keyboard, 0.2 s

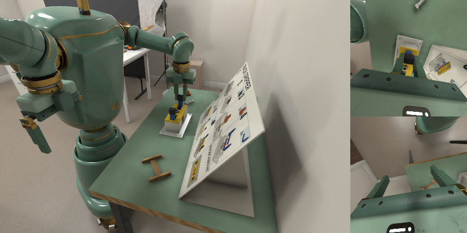R -279 281 361, 0 100 0, 29 0 96, 110. L 22 350 688, 0 100 0, 95 0 -30, 24. Base. Camera 1254, 0 55 84, 100 1 0

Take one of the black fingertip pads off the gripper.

L> r4 x24
